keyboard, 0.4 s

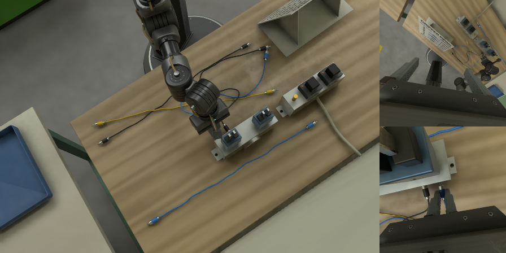R -9 1072 268, 14 97 -22, -84 0 -54, 12. L 268 540 642, 0 100 0, -49 0 -87, 110. Base. Camera 1111, -8 96 26, 100 8 0

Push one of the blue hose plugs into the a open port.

R> d2 s4 x12
